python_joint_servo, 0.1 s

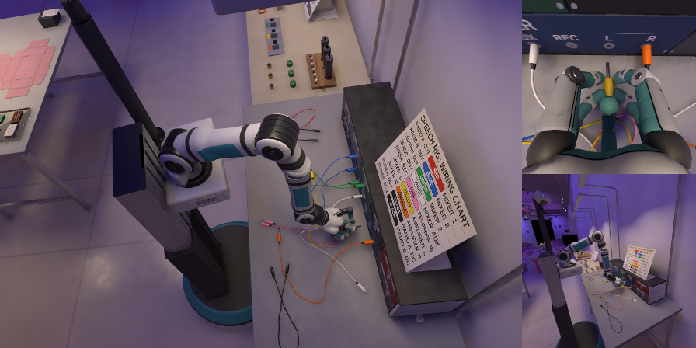R joints 29 59 118 -21 -39 145, 562 -215 899, 66 -11 -75, -69 -49 -54, 24, tips 0 -25 147, 24 -8 147, 7 13 145, 12 -17 93, -14 -1 144. Torso joints 876. Base. Camera 264 -729 2225, 2 54 -84, 96 -23 -13
arm.servo_j([0.511, 1.038, 2.052, -0.371, -0.685, 2.539])
arm.gripper.move(0.024)
arm.move_thumb(0.000, -0.025, 0.147)
arm.move_index(0.024, -0.008, 0.147)
arm.move_middle(0.007, 0.013, 0.145)
arm.move_ring(0.012, -0.017, 0.093)
arm.move_little(-0.014, -0.001, 0.144)
torso.move(0.876)
base.move(0.000, 0.000, 0.000)

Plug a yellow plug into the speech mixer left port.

arm.servo_j([0.496, 1.056, 2.016, -0.351, -0.675, 2.543])
arm.gripper.move(0.009)
arm.move_index(0.023, -0.008, 0.147)
arm.move_middle(-0.001, 0.006, 0.139)
arm.move_little(-0.005, 0.005, 0.137)
